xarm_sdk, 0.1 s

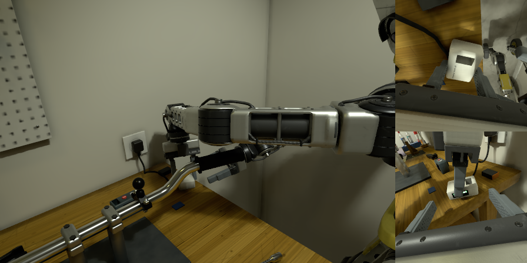R 484 273 936, 40 88 -26, 91 -42 0, 105. L 510 342 928, -26 13 -96, -42 -91 -1, 51. Camera -69 749 1370, 72 -59 -37, -65 -76 -6
right.set_servo_cartesian([483.6, 273.2, 936.1, -179.3, -74.9, 64.7])
right.set_gripper_position(811)
left.set_servo_cartesian([509.6, 341.6, 928.3, -179.5, 16.9, -24.7])
left.set_gripper_position(397)

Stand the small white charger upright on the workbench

right.set_servo_cartesian([489.8, 283.3, 932.6, -179.3, -74.9, 64.5])
right.set_gripper_position(788)
left.set_servo_cartesian([508.7, 341.5, 926.5, -179.7, 16.9, -24.7])
left.set_gripper_position(351)
